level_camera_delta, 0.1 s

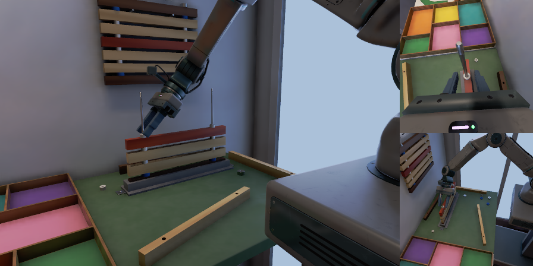R -157 149 723, -57 74 -35, -52 0 86, 38. Base. Camera 315, 0 21 98, 100 1 0

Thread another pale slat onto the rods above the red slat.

R527487510501495499500
